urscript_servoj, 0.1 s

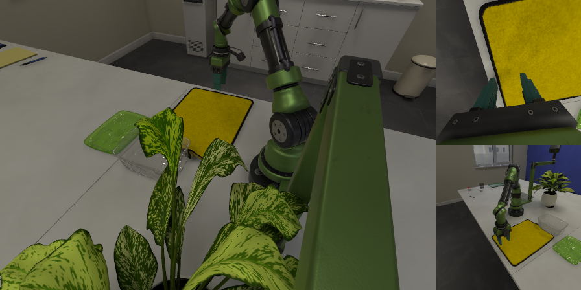R joints 42 38 -8 86 -10 69 -73, 329 -341 71, 0 6 -100, -2 100 6, 50. Camera 12 426 548, 27 -64 -71, -92 -39 0
servoj([0.7297, 0.6710, -0.1329, 1.5090, -0.1831, 1.1969, -1.2678])
rq_move(120)

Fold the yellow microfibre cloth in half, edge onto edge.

servoj([0.7627, 0.7615, -0.1262, 1.4695, -0.1525, 1.1256, -1.2754])
